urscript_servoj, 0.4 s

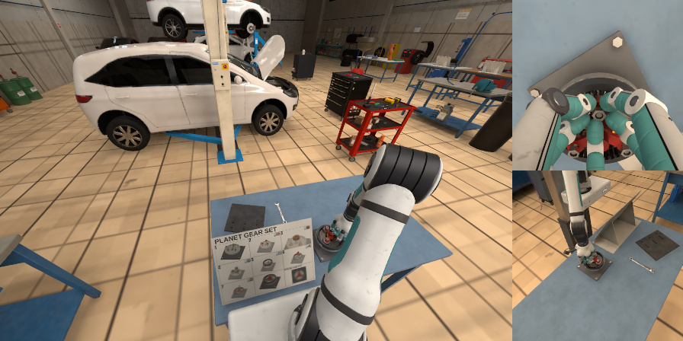R joints 47 33 115 0 32 -142, 382 -347 94, 0 0 -100, -8 100 0, 15, tips 0 -16 147, 16 -5 147, 10 13 146, -10 9 146, -16 -5 147. Torso joints 805. Base. Camera 25 164 883, 76 -18 -63, -23 -97 0
servoj([0.8226, 0.5744, 2.0057, 0.0019, 0.5641, -2.4745])
rq_move(230)
set_thumb([0.000, -0.016, 0.147])
set_index([0.016, -0.005, 0.147])
set_middle([0.010, 0.013, 0.146])
set_ring([-0.010, 0.009, 0.146])
set_little([-0.016, -0.005, 0.147])
set_torso([0.805])
set_base([0.000, 0.000, 0.0000])

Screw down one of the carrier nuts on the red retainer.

servoj([0.8215, 0.5752, 2.0116, 0.0013, 0.5588, -2.9106])
rq_move(255)
set_thumb([0.000, -0.012, 0.145])
set_index([0.010, -0.003, 0.144])
set_middle([0.007, 0.008, 0.144])
set_ring([-0.006, 0.008, 0.144])
set_little([-0.010, -0.003, 0.144])
set_base([0.000, 0.000, 0.0001])
